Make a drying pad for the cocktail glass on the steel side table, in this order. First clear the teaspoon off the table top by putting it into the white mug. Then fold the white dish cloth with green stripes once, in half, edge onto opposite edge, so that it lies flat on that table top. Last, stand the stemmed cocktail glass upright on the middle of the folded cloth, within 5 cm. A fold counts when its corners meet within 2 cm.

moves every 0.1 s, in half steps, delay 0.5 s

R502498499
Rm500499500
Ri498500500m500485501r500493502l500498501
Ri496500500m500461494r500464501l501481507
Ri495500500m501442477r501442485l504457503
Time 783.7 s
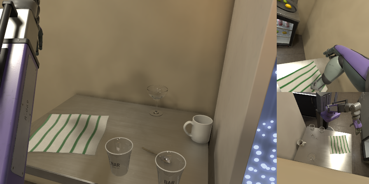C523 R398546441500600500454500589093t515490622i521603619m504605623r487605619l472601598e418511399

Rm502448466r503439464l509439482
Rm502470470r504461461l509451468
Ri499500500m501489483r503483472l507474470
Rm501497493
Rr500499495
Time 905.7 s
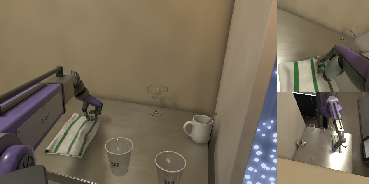C523 R444626473491599494584511554010t515527622i515568623m506536586r492531575l482532566e429570433

hold
R500500500505500494500l500500502
R503502500507500490500
R513502507507500490500
R525500516
R537498525
R539498528
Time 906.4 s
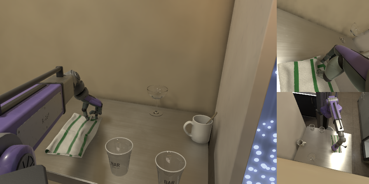C523 R444627473492600495584509554010t515527622i515568623m506536587r491531578l482532569e429571433

R541498527
R539498525
R538490524
R534482522
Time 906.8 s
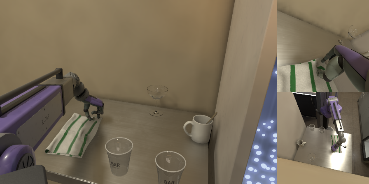C523 R448627476496600498584504554010t515527622i515568623m506536587r491531579l482532570e430572434

R524468515
R515458509
R508452504
R508450504
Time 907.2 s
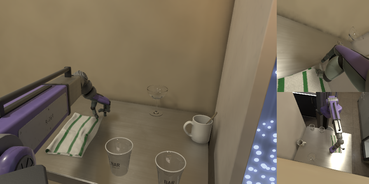C523 R456627481496600498584504554010t515526622i515568623m506536587r491531579l482532570e436572439

R508452504
R508454504
R504470502
hold
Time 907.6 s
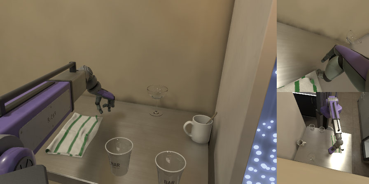C523 R459620483496600498584504554010t515526622i515568623m506536587r491531579l482532570e439566441

hold
hold
R483502485496498505500
R466508473493496508500
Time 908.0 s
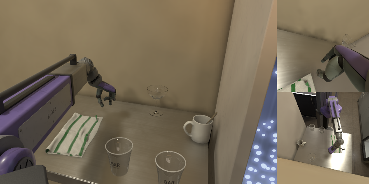C523 R460612484496600498584504554010t515526622i515568623m506536587r491531579l482532570e440560442

R448512459491494512500
R442516454491492515500
R437516450489492516500
R438520452489492516500
R444530457490494513500
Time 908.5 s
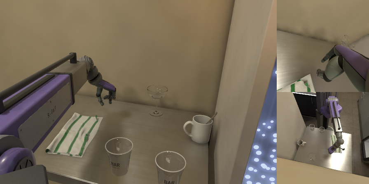C523 R459612483495600497584506554010t515527622i515568623m506536587r491531579l482532570e439559441

R459540466491496512500
R477544480
R491542492
R504530502
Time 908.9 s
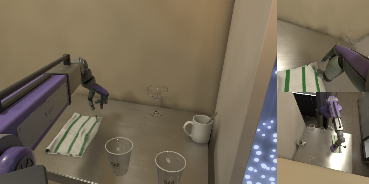C523 R447615474487599490580516558010t515527622i515568623m506536587r491531579l482532570e434560434

R513518510
R520508513
R522502516
R524500515
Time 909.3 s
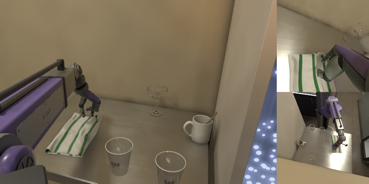C523 R440623469481597485577524559010t515527622i515568623m506536587r491531579l482532570e431566432

R525498516
R524498515
R522498516
R522498516
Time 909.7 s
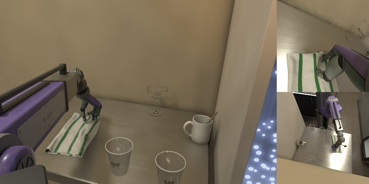C523 R442626470481597485577524559010t515527622i515568623m506536587r491531579l482532570e434568434

R522498516
R522496516
R521492514
R516486511
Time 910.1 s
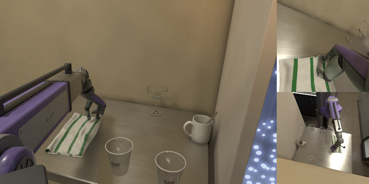C523 R447626474481597485577524559010t515527622i515568623m506536587r491531579l482532570e437568437

R513480507
R509476505
R509472505
R510462507
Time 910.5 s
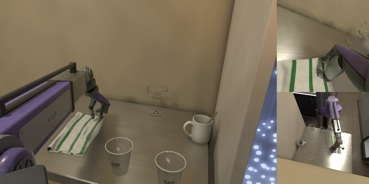C523 R451626477481597485577524559010t515527622i515568623m506536587r491531579l482532570e441568440

R513452507
R515448509
R515448509
R509466505
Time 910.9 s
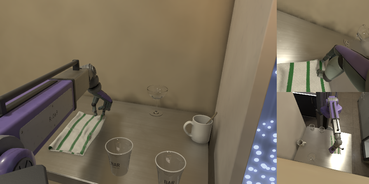C523 R453623479481597485577524559010t515527622i515568623m506536587r491531579l482532570e442565442

R504482502
hold
hold
hold
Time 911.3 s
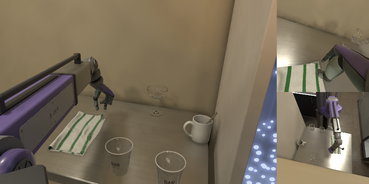C523 R455614480481597486577524559010t515527622i515568623m506536587r491531579l482532570e445557444

R492514493
R485528487
R481542482
R481546482
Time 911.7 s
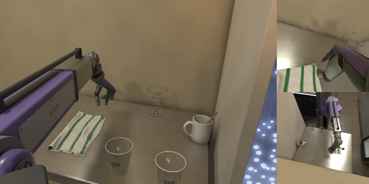C523 R456611481481597485577524559010t515527622i515568623m506536587r491531579l482532570e445555444

R486550485
R491548492
R496540495
R499530498
R500516497
